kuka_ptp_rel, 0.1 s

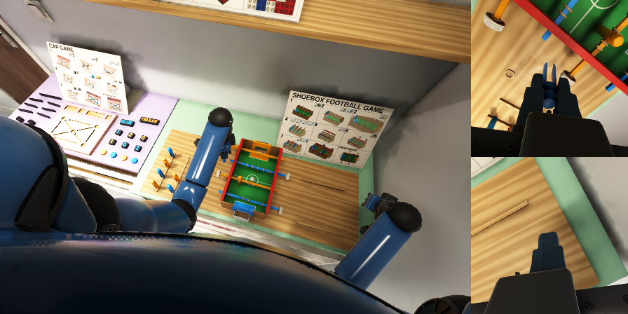R joints 28 -11 121 5 -80 -10, 429 -382 196, 47 -16 -87, -31 -95 1, 0. L joints -5 10 98 -1 -108 -58, 489 184 168, 0 1 -100, -89 -45 -1, 17. Torso joints 816. Base. Camera 92 18 923, 46 13 -88, 28 -96 0

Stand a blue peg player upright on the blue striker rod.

R: PTP_REL {A1 0.01, A2 -0.03, A3 0.05, A4 0.01, A5 -0.01, A6 -0.01}
R: GRIP(0.1)
L: PTP_REL {A1 -2.62, A2 1.36, A3 -2.18, A4 0.00, A5 0.93, A6 -4.15}
L: GRIP(0.0)
